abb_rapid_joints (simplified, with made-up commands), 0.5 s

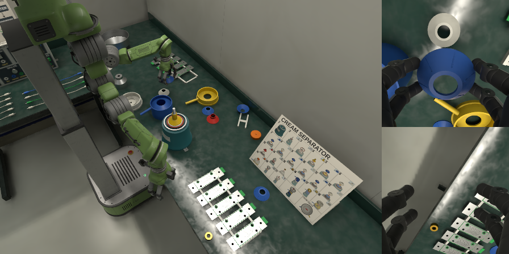R joints 88 -8 68 46 130 135 11, 97 -642 987, 0 0 -100, 86 51 0, 79, tips 19 -47 147, 18 48 147, -18 48 147, -18 -48 147. L joints -23 10 26 67 133 131 -1, 506 15 913, -1 0 -100, 92 40 -1, 63, tips 18 40 146, 18 -39 144, -18 -38 144, -18 39 145. Torso joints 823. Base. Camera -53 -1101 1919, 35 54 -77, 83 -56 -2
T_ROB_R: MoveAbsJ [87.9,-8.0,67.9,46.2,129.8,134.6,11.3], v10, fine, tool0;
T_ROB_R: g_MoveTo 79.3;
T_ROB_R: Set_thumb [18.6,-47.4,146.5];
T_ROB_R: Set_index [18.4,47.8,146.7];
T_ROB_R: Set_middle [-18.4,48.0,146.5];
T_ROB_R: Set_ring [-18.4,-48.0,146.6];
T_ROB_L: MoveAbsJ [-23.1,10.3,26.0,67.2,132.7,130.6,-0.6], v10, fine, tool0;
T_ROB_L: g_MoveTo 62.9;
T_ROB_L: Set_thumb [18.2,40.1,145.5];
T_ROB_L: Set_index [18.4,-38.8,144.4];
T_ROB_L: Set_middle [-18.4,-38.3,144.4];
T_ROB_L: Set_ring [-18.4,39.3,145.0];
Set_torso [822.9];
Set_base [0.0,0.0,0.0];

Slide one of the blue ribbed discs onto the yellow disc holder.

T_ROB_R: MoveAbsJ [88.0,-8.0,68.0,46.2,129.8,134.7,11.2], v10, fine, tool0;
T_ROB_R: g_MoveTo 78.6;
T_ROB_R: Set_thumb [18.6,-47.2,146.5];
T_ROB_R: Set_index [18.4,47.7,146.8];
T_ROB_R: Set_middle [-18.4,47.7,146.5];
T_ROB_R: Set_ring [-18.4,-47.7,146.6];
T_ROB_L: MoveAbsJ [-30.4,21.6,20.4,58.6,136.2,125.0,6.0], v200, fine, tool0;
T_ROB_L: g_MoveTo 48.4;
T_ROB_L: Set_thumb [18.2,38.7,145.4];
T_ROB_L: Set_index [18.4,-35.2,144.1];
T_ROB_L: Set_middle [-18.4,-35.4,144.2];
T_ROB_L: Set_ring [-18.4,36.0,145.1];
